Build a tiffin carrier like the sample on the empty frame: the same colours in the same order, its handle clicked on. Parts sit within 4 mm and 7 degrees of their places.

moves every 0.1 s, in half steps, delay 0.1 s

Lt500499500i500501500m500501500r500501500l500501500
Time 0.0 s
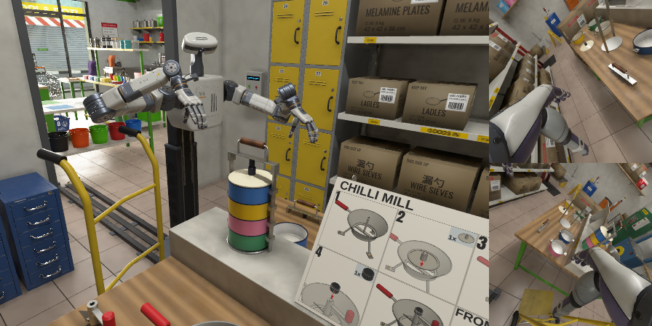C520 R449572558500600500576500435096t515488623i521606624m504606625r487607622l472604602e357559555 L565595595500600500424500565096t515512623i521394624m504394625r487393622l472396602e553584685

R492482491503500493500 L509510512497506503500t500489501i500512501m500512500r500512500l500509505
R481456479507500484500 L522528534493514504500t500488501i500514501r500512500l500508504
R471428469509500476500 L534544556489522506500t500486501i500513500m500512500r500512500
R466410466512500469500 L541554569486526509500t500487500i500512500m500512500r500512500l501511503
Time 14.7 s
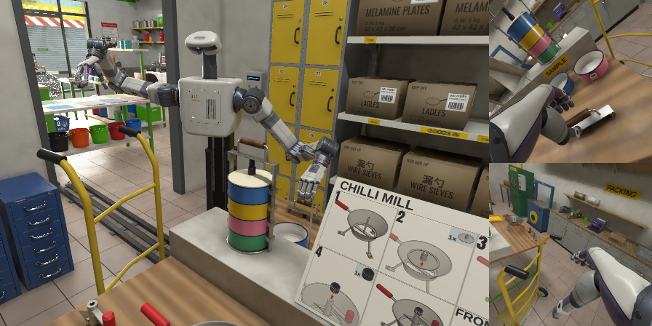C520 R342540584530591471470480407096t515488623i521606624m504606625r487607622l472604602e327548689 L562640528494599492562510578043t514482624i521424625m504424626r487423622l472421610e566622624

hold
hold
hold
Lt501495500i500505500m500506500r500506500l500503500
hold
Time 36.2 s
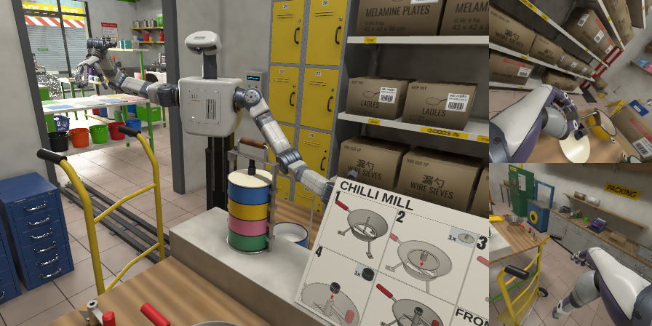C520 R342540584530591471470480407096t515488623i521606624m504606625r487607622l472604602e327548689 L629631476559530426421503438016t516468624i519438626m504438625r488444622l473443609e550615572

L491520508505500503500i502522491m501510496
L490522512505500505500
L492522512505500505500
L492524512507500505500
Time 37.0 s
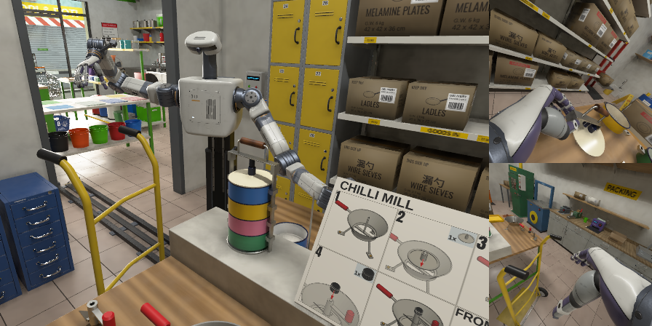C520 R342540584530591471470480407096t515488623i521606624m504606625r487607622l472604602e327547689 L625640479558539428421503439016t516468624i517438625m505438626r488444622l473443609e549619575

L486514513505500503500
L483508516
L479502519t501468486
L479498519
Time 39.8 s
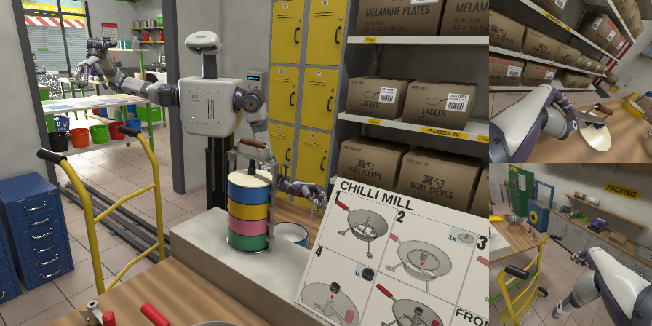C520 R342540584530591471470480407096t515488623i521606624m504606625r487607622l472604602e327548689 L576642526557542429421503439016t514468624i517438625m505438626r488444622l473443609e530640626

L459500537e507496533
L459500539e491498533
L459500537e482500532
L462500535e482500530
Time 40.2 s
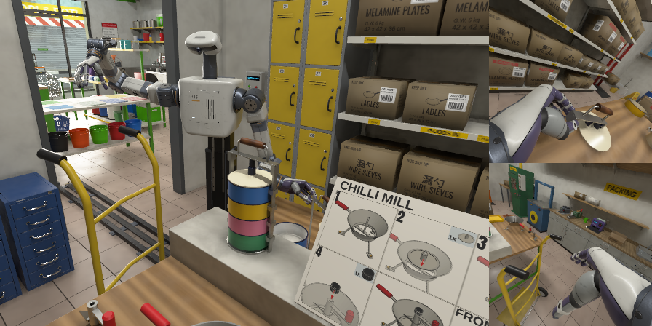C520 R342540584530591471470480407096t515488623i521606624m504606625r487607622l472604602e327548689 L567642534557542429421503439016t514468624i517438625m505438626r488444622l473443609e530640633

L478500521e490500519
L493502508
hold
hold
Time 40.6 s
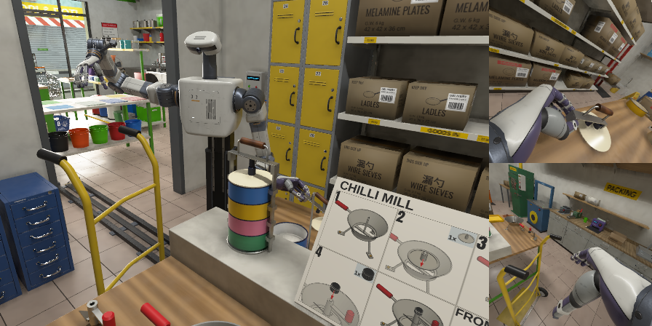C520 R342540584530591471470480407096t515488623i521606624m504606625r487607622l472604602e326548689 L563642538557541429421503439016t514468624i517438625m505438626r488444622l473443609e528640635

Lt503469487i502523491m499511495
L502488498
L503470495
L507456492
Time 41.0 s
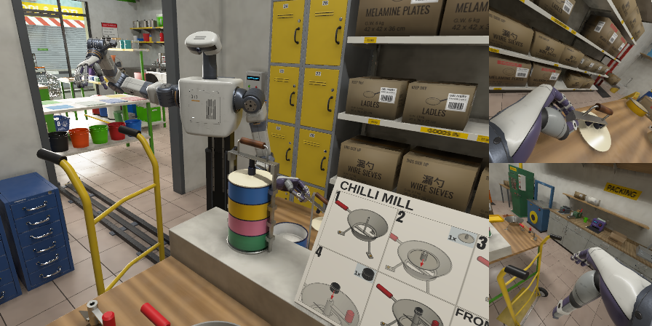C520 R342540584530591471470480407096t515488623i521606624m504606625r487607622l472604602e326548689 L563641538557542429421503439016t514468624i517438625m503438626r488444622l473443609e528640635

L509452492i503524490
L512452491e515500474
L516454486e518498472
L528462478498502500500t502469486i505525489m501509496e522496471
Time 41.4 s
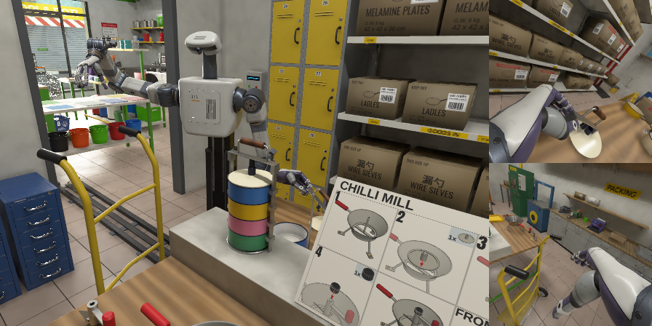C520 R342540584530591471470480407096t515488623i521606624m504606625r487607622l472604602e326548689 L565632536557542429421503439015t514469624i515438625m503439625r488444622l473443609e530640631

L540474469496504501500e525494472
L551484460494506499500e529494473
L556492455494506499500t502468486m501508497e531492475
L559494453494506499500e533490474
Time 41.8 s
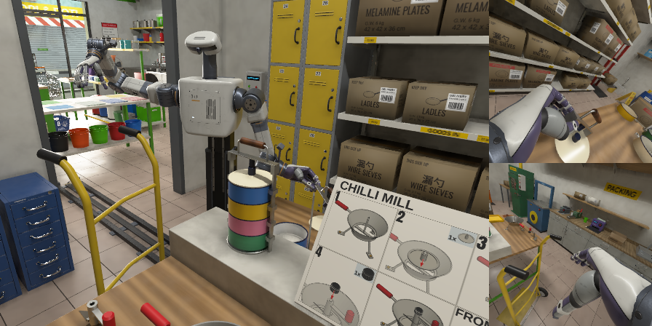C520 R342540584530591471470480407096t515488623i521606624m504606625r487607622l472604602e326548689 L574626529554540426419501441015t513469624i515438625m502439624r488444622l473443609e537639623

L559496453494508499500e533488474
L558496455494508501500e531488475
L558496455494508501500e531488473
L558496455494506499500e531486473
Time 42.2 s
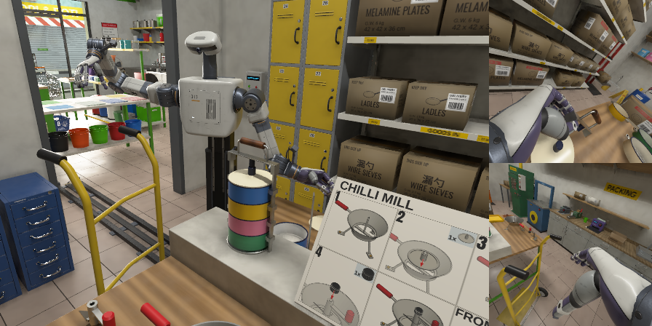C520 R342540584530591471470480407096t515488623i521606624m504606625r487607622l472604602e326548689 L586625518550537422416499445016t513469624i515438625m502439624r488444622l473443609e543636618

L559496453496506499500e531484473
L559496453494508501500e531482471
L559496453494508501500e529482471
L560496454494508501500e529482471
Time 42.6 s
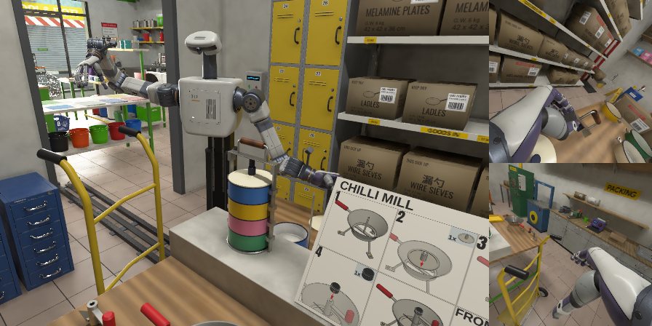C520 R342540584530591471470480407096t515488623i521606624m504606625r487607622l472604602e326548689 L598624508546535418414496450016t513469624i515438625m502439624r488444622l473443609e549633612

L558496455494508499500e528480469
L557498453494506499500e528478467
L559496453494506499500t502468487i504524490m501507498
L559496453494508501500
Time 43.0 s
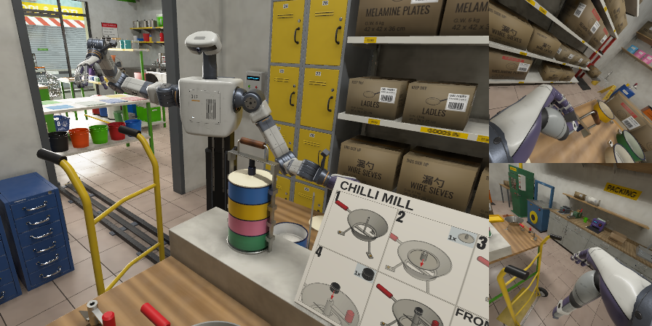C520 R342540584530591471470480407096t515488623i521606624m504606625r487607622l472604602e327548689 L610623498542531415411494454016t513469624i516438625m502439624r488444622l473443609e555628605

L560496454496508501500i501521491m501509497
L558496455496508501500t508468487i496512495m501513495e527472462
L556498455494506501500t508474489i498500501m503523490r500505499l500502500e525470462
L552500458494506501500t505478491i500499502m503526489r500506499e521470463
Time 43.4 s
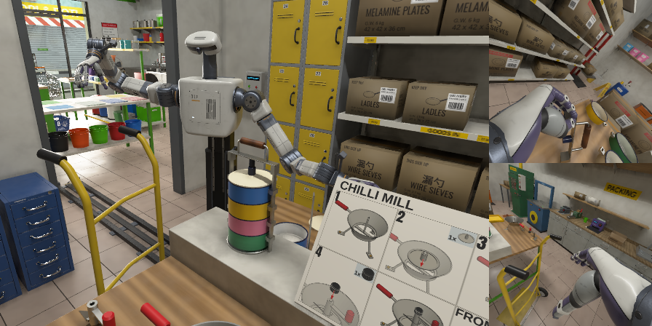C520 R342540584530591471470480407096t515488623i521606624m504606625r487607622l472604602e326548689 L622622488537528412409492459003t511460622i521453620m501430628r488444621l473443609e560623597

L545500464496506501500m503527488l500502500e515474466
L531500475t507476489i499508496m503523490r500500501l500502500e511482475
L514500489t505475489i499509496m505523491r500499501l500502500e506490489
hold
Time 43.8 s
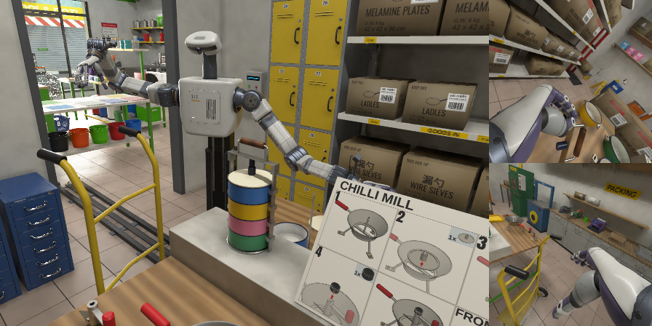C520 R342540584530591471470480407096t515488623i521606624m504606625r487607622l472604602e326548689 L630622482534527410408491462003t514460623i521453622m500433628r488449621l473445609e562619592

hold
Lt505473487i499508496r500501500l500501500
hold
R500504500 L500498498
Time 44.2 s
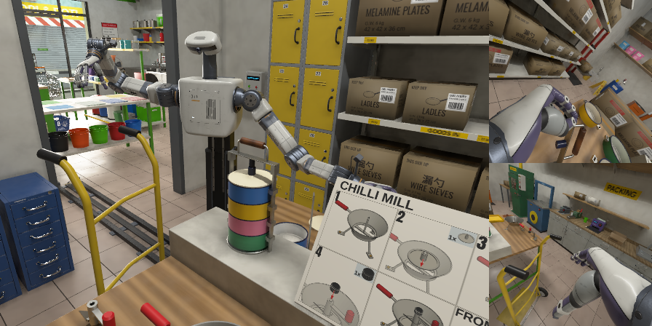C520 R342540584530591471470480407096t515488623i521606624m504606625r487607622l472604602e326548689 L630622482534527410408491462002t514461623i523456621m501433628r488449621l472447609e562619592

R500510500e500510500 Lt504474488i496505498m504524490r500501500l500501500e502508500
R500516500e500518498 Le504514501
R500522500e500526498 Le506520501
R500528500e500530500 L500500500i499509495m501525488e506522501
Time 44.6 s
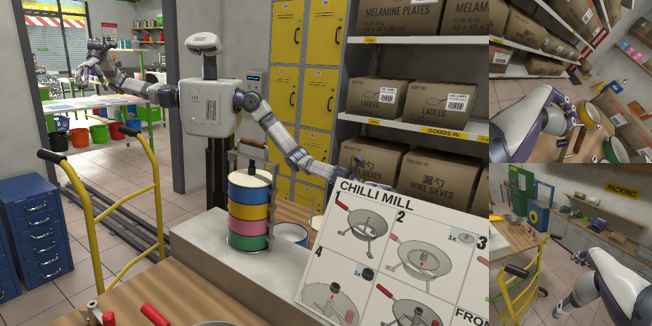C520 R342543584530591471470480407096t515488623i521606624m504606625r487607622l472604602e327551689 L630621481534526410408491462003t513461623i520454622m504432629r488450621l472448609e563621591

R500534500e500536500 L500502500500500500500t505473488m501528487e508526500
R500538500e500540498 Le510530500
R500542500e500542498 Le510532498
R500542500e500544498 Lt507469484m495517493l500501500e511532496
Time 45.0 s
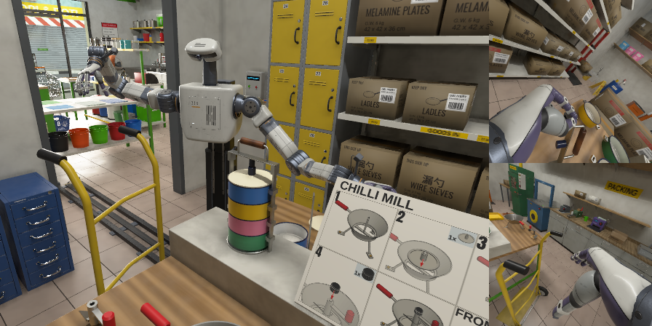C520 R342550584530591471470480407096t515488623i521606624m504606625r487607622l472604602e327559689 L630622482534526410408491462000t510458622i519454622m509447623r488450621l472448609e565627591

R500544500e500544498 Lm496506498r500499500l500499500e511530496
R500542500e500544498 Le511530496
R500488500e492510483 L500500500t505501503i502496504m499503501e500506498
Re500470500 Lt506499501i501495502m500501500e493480504
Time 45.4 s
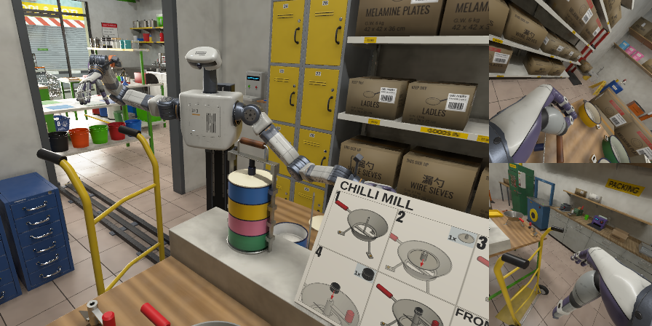C520 R342558584530591472470481407096t515488623i521606624m504606625r487607622l472604602e326566688 L630622482534526410408491462000t509455621i519454622m504446625r488450621l472447609e567632590

Lt507485494i500504498m500506497
Lt508469484i499513493m500511495
Lt508469484i499515493m501511495
hold
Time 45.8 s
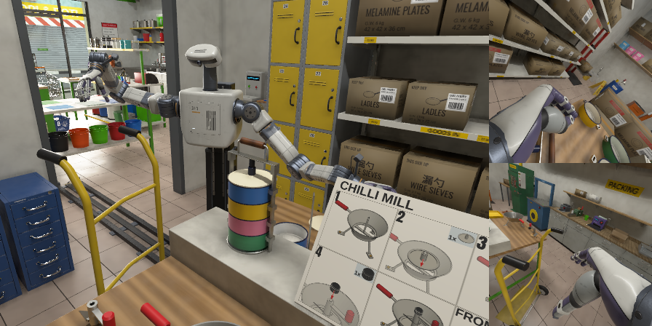C520 R342554585530591471470480407096t515488623i521606624m504606625r487607622l472604602e327562690 L630622482534526410408491462000t510452621i520453623m503446626r488449621l472447609e566629591

R500504498
R500510500e500512500 L500498500e504506499
R500520502e500522500 Le505514497
R500528500e500530498 Le507522496
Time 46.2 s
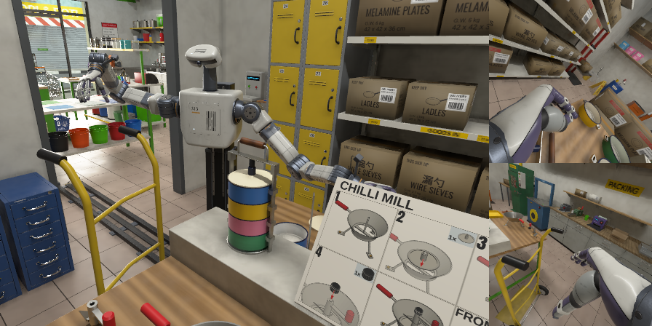C520 R342556584530591471470480407096t515488623i521606624m504606625r487607622l472604602e327564690 L630622482534526410408491462000t511451621i520454623m505444627r488449621l472447609e566631590

R500534500e500534498 Le509524494
R500538500e500540498 Le509526494
R500536500e500538498 Le509524494
R500536500e500536500 Le509522494
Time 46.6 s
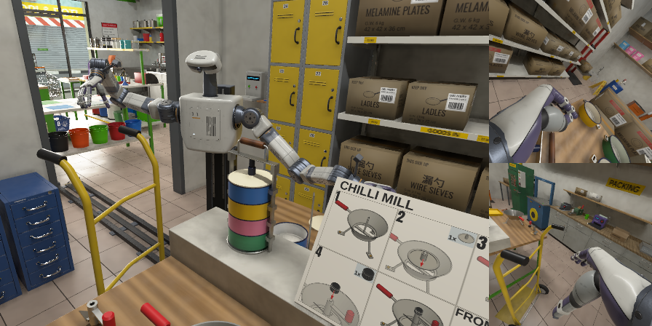C520 R342562584530591471470480407096t515488623i521606624m504606625r487607622l472604602e327569690 L630622481534526410408491462000t511451621i520454623m505444627r488449621l472447609e567634590

R500532500e500532500 L500500500e507520494
R500524500e500524500 Le505516495
R500514500e500514500 L500502500
R500506500e500506500
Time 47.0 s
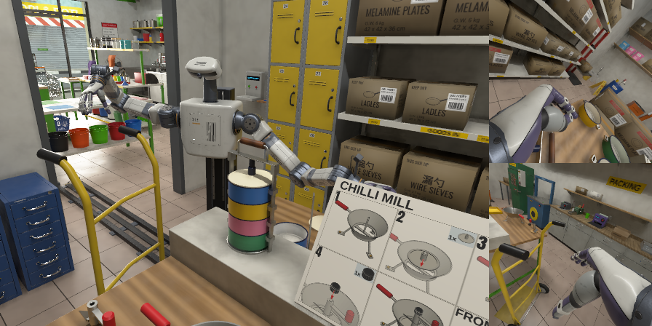C520 R342569584530591471470480407096t515488623i521606624m504606625r487607622l472604602e327576689 L630622481534526410408491462000t511451621i520454623m505444627r488449621l472447609e569639588

hold
hold
L505508487507508494500t508477487i499510495m499512494r500498501l500499500
L513516473512514489500t505499500i501491503m499495500r499484504l498488502
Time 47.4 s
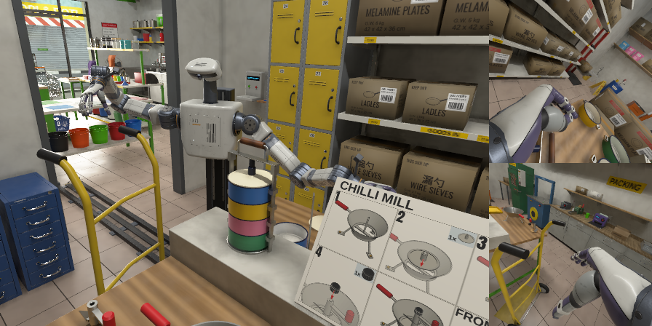C520 R342569584530591471470480407096t515488623i521606624m504606625r487607622l472604602e327576689 L630622481533527410407492464000t511450621i521455623m505445627r488449621l472447609e570639588

L516520462517522484500t501536506i501465506m499473501r499462503l497464500
L516522458519524482500t501551505i501452504m500460500r500453499l499460497
L517524453521526481500t502553502i499460501
L517524453521526481500t502531497i498474496m500482498l502487495
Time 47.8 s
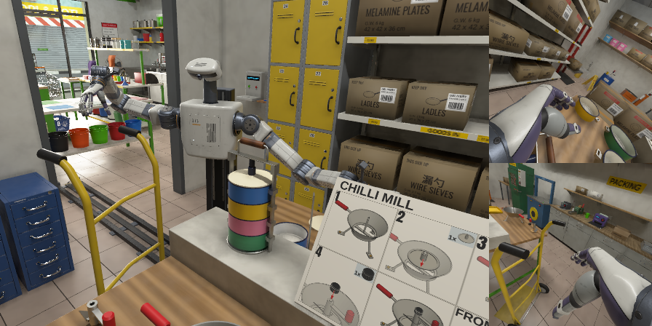C520 R342569584530591471470480407096t515488623i521606624m504606625r487607622l472604602e327576689 L633627473524534409403506477058t513487627i523416629m504413628r487407624l470410609e572635587

L517522455522526481500m500489498r500495498l502492496
L515522456522526479500r500498499
L514518458520526479500m500496499
L510516461521526481500
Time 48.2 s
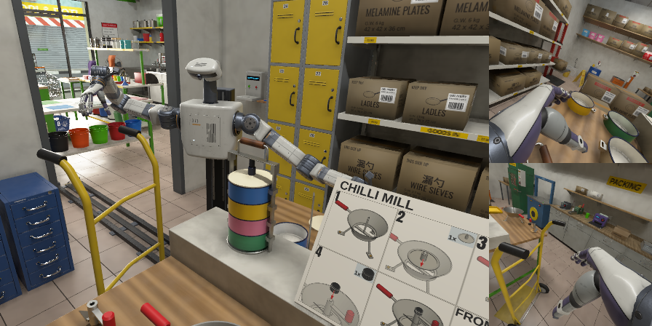C520 R342569584530591471470480407096t515488623i521606624m504606625r487607622l472604602e327576689 L636632463512547412403524500096t515508624i521398625m504398625r487397621l472399604e575625581

L507510466521526481500l500499500
L503506469522526481500
L498500470523526483500
L494494471523526485500
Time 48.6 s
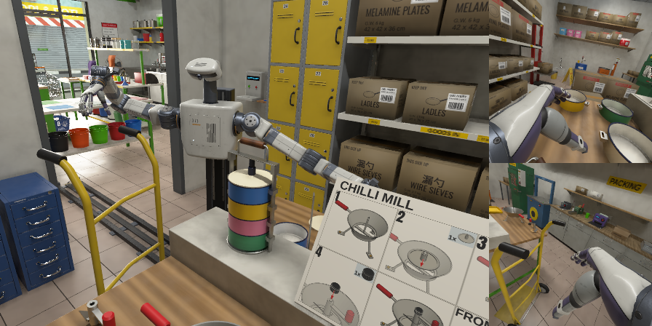C520 R342569584530591471470480407096t515488623i521606624m504606625r487607622l472604602e327576689 L636634456503559419409534522096t515509624i521397625m504398625r487397621l472399604e576615574

L489484478526526486500
L484476483526526486500
L478476492526526486500
L473478498526526486500
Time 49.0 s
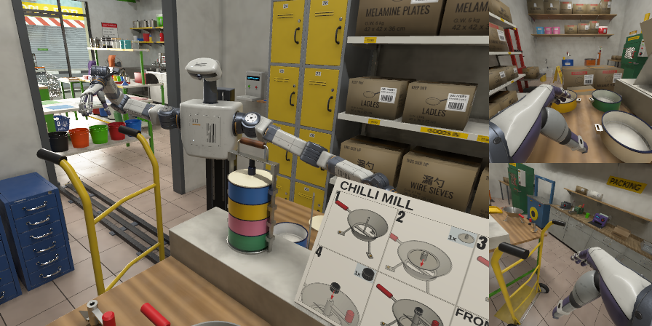C520 R342569584530591471470480407096t515488623i521606624m504606625r487607622l472604602e327576689 L633631453495572431418537544096t515509624i521397625m504398625r487397621l472399604e576605569

L473486508526526486500
L474494514526526486500
L482504520526526488500
L486510521528526490500
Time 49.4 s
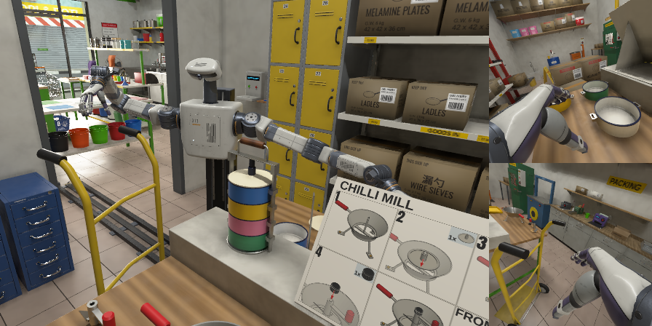C520 R342569584530591471470480407096t515488623i521606624m504606625r487607622l472604602e327576689 L628630456492584447432534564096t515509624i521397625m504398625r487397621l472399604e577602570

L489516525528524490500
L490520529528524488500
L495526534528522488500
L496532538528522490500
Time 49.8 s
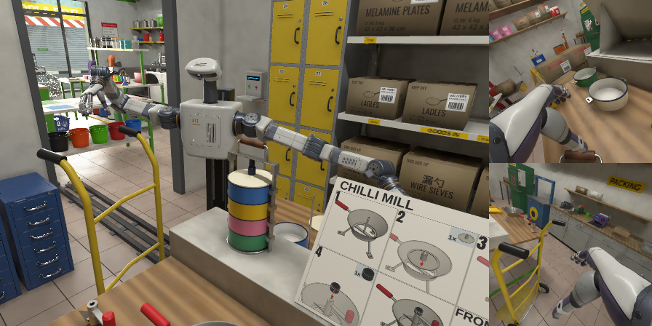C520 R342569584530591471470480407096t515488623i521606624m504606625r487607622l472604602e327576689 L626634462491593464445526579096t515509624i521397625m504398625r487397621l472399604e577601570

L496536540528522490500
L497538542530524489500
L496536540528524490500
L494534538527522490500
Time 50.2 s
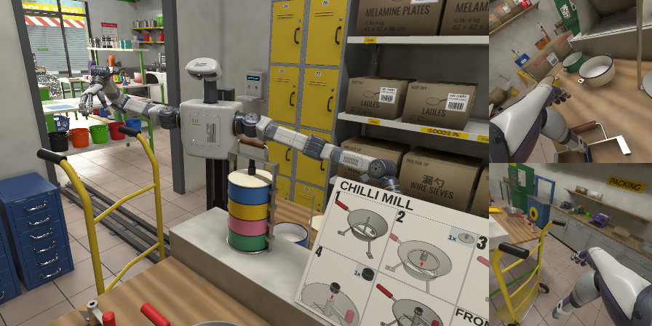C520 R342569584530591471470480407096t515488623i521606624m504606625r487607622l472604602e327576689 L625642472495599487462510592096t515509624i521397625m504398625r487397621l472399604e578600570

L495530534523518491500
L497522525517514492500
L499512513509508496500
hold
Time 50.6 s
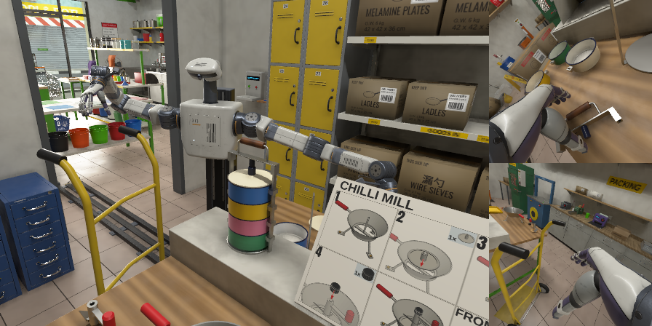C520 R342569584530591471470480407096t515488623i521606624m504606625r487607622l472604602e327576689 L625647477500600499472501596096t515509624i521397625m504398625r487397621l472399604e578600571

hold
hold
hold
L500514502
L500528502
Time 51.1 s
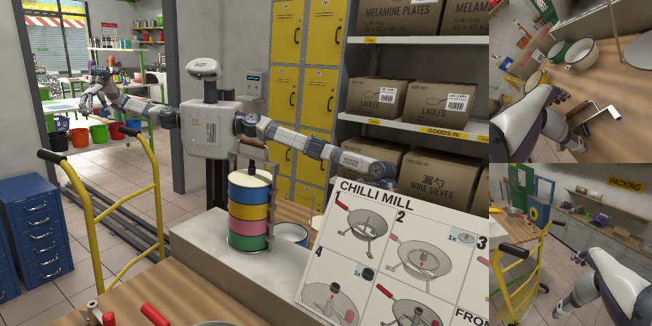C520 R342569584530591471470480407096t515488623i521606624m504606625r487607622l472604602e327576689 L625647477500600500472500596096t515509624i521397625m504398625r487397621l472399604e578601571

L500532500
L500528500
L500526500
L500526500
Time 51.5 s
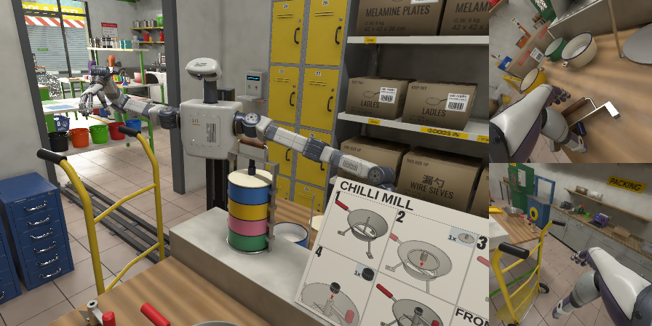C520 R342569584530591471470480407096t515488623i521606624m504606625r487607622l472604602e327576689 L625653478500600500472500596096t515509624i521397625m504398625r487397621l472399604e577602571

hold
L500506500
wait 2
Lt500494500i500507500m500505500r500506500l500504502
hold
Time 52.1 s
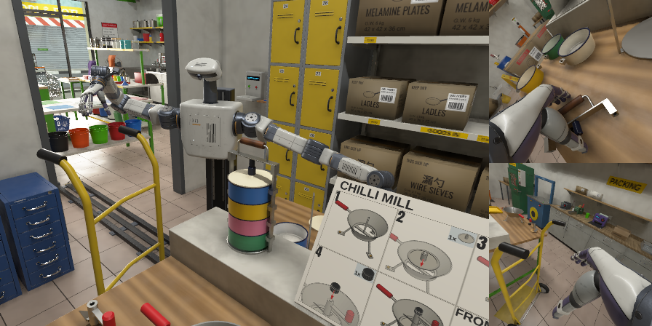C520 R342569584530591471470480407096t515488623i521606624m504606625r487607622l472604602e327576689 L625656478500600500472500596096t515508624i521398625m504398625r487397621l472399604e577604570

Lt500495500i500505500m500505500r500506500l500504502
Lt500495500i500506500m500505500r500506500l500504502
Lt500495500i500506500m500505500r500506500l500504502
Lt500495500i500506500m500505500r500506500l500504502
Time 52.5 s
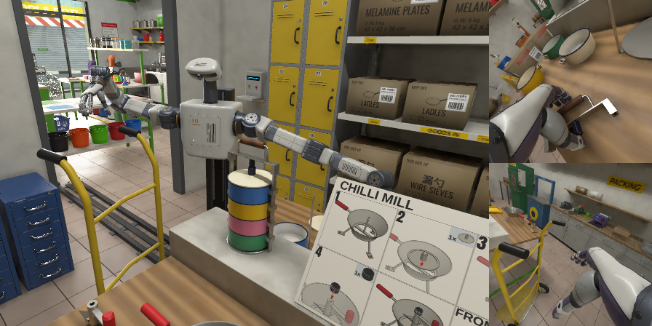C520 R342569584530591471470480407096t515488623i521606624m504606625r487607622l472604602e327576689 L625656478500600500472500596082t515502624i521406625m504404625r487405621l472405607e577604570

Lt500495500i500506500m500505500r500506500l500505502
Lt500495500i500501500m500505500r500506500l500505501
Lt500499500m500505500r500505500l500505501
Lm500501500r500500501l500504500
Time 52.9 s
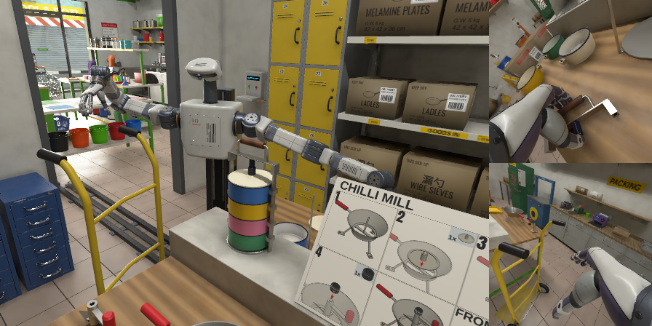C520 R342569584530591471470480407096t515488623i521606624m504606625r487607622l472604602e327576689 L625656478500600500472500596072t515498624i521411625m504410625r487412621l472413610e577604570

Lt500493500i500505500r500501500l500501500
Lt500486500i500507500m500501500
Lt500482500i500509500m500503500
Lt500484500m500504500r500502500
Lt500483500i500510500m500506500l500501500
hold
L500492500r501503500
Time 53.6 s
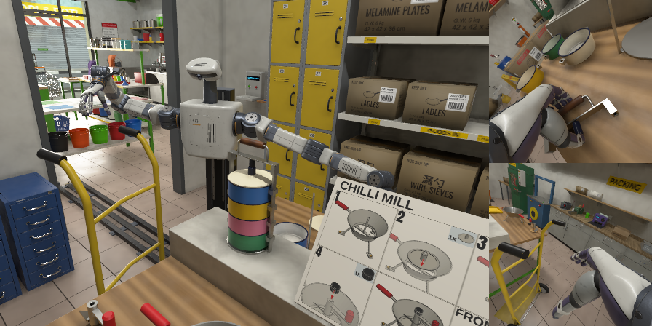C520 R342569584530591471470480407096t515488623i521606624m504606625r487607622l472604602e327576689 L625656478500600500472500596070t515496624i521412625m504411625r487412621l472415610e577604570

L500480500m500505499
L500468500
L498460500
L498452500e509478504
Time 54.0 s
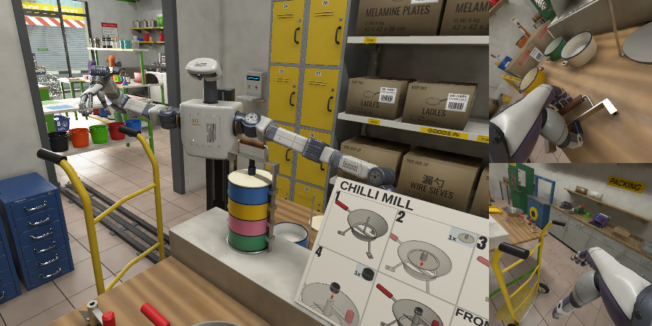C520 R342569584530591471470480407096t515488623i521606624m504606625r487607622l472604602e327576689 L625651478500600500472500596070t515496624i521412625m504411625r488412621l472415610e578602571

L500446500e507474505
L500444500
L500452500
L500468500
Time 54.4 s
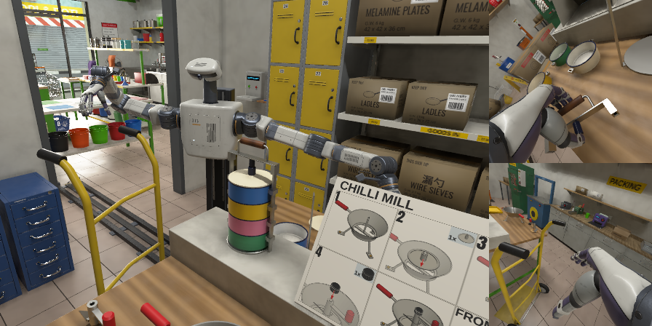C520 R342569584530591471470480407096t515488623i521606624m504606625r487607622l472604602e327576689 L625640478500600500472500596070t515496624i521412625m504411625r488412621l472415610e579597572

L500488500
hold
hold
hold
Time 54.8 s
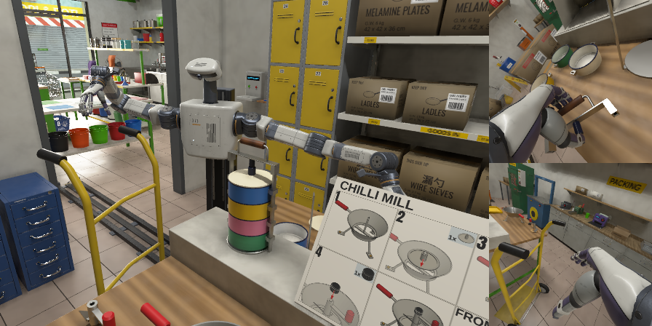C520 R342569584530591471470480407096t515488623i521606624m504606625r487607622l472604602e327576689 L625639478500600500472500596070t515496624i521412625m504411625r488412621l472415610e579597572

L490498508500510500500
L478498521500520500500
L468500531500530500500
L463500537500536500500
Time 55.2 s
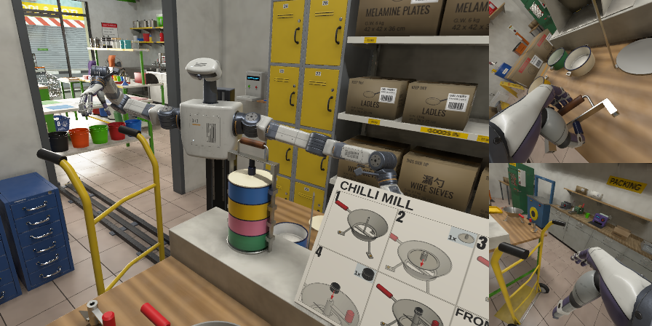C520 R342569584530591471470480407096t515488623i521606624m504606625r487607622l472604602e327576689 L622639480500600500481500598070t515496624i521412625m504411625r488412621l472415610e581597575

L459500539500538500500
L459498539500538502500
L459498537500540502500
L457498538500540502500
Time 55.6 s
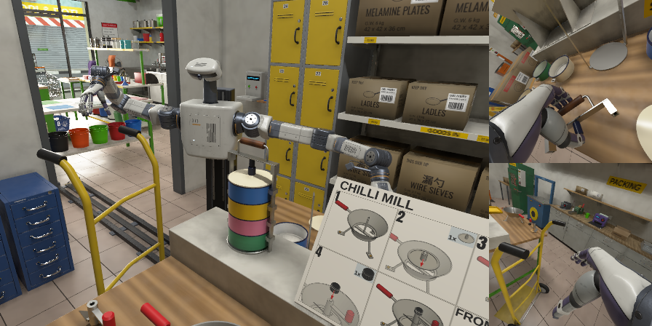C520 R342569584530591471470480407096t515488623i521606624m504606625r487607622l472604602e327576689 L613639489500600500511500599070t515496624i521412625m504411625r488412621l472415610e588592588

L459500539500538500500
L459500539500538500500
L459498539500540502500
L459498539498540502500
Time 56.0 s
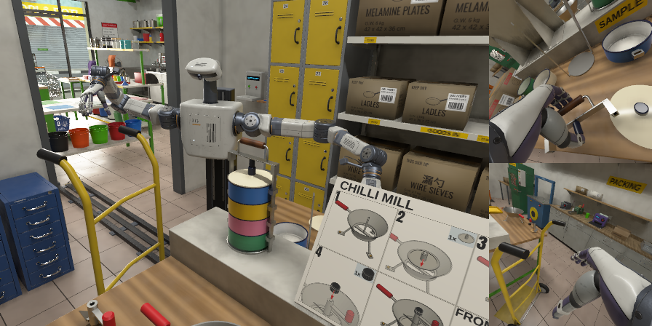C520 R342569584530591471470480407096t515488623i521606624m504606625r487607622l472604602e327576689 L605639497501600500538500592070t515496624i521412625m504411625r488413621l472415610e591584595

L459500539498540502500
L461500539500538502500
L459500537500538502500
L459500537500538500500
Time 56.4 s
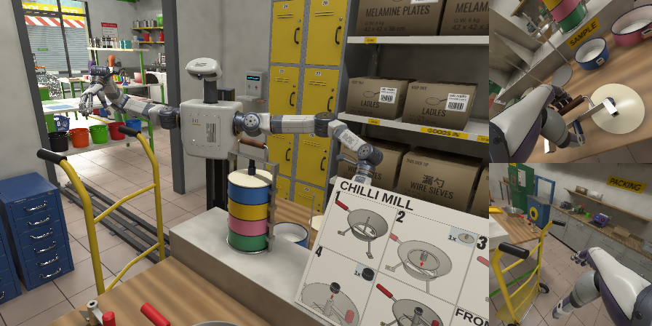C520 R342569584530591471470480407096t515488623i521606624m504606625r487607622l472604602e327576689 L597639504500600499559500580070t515496624i521412625m504411625r488413621l472415610e592580598

L459500539500538500500
L459498539500538500500
L459500539500538500500
L459500537500540500500
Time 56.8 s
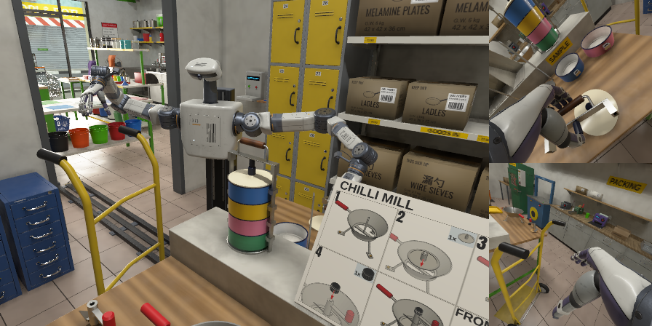C520 R342569584530591471470480407096t515488623i521606624m504606625r487607622l472604602e327576689 L588639513500600499581500559070t515496624i521412625m504411625r488413621l472415610e592575602

L459500537502540502500
L459500539502538502500
L461500539500538500500
L461500539500538500500i499510500m501505500r499502500
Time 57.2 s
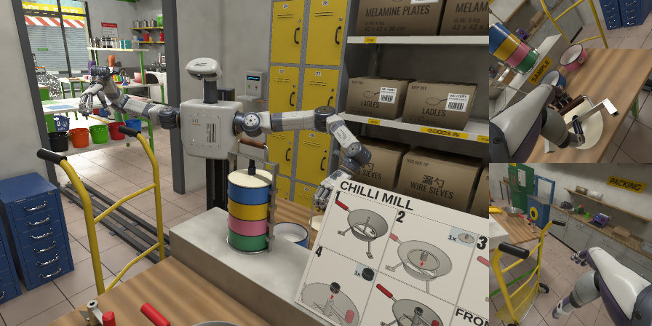C520 R342569584530591471470480407096t515488623i521606624m504606625r487607622l472604602e327576689 L580639521500600499594500533070t515496624i521412625m504411625r488413621l472415610e592573604

L459500537500538500500
L459500537500538502500
L459500537502538502500
L459500539502538500500
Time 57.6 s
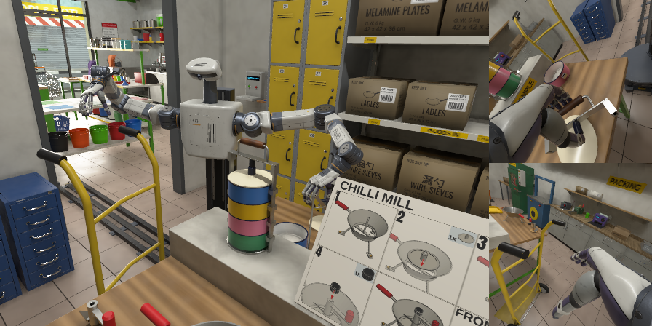C520 R342569584530591471470480407096t515488623i521606624m504606625r487607622l472604602e327576689 L571639529499600499600501507070t515496624i521412625m504411625r487413621l472415610e592572605

L459500539500538500500
L461500537500538500500
L464504534500538500500
L467510529500536500500
